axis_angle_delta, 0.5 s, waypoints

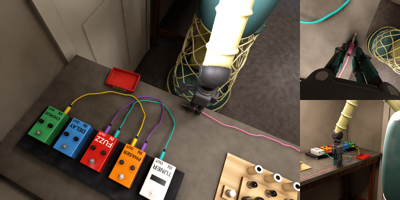R 633 -18 893, 0 0 -100, -100 5 0, 26. Camera 1002 -72 1575, -42 -17 -89, -39 92 1

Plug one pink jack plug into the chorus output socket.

position: 0.0 0.0 -1.1; gripper: 2.4
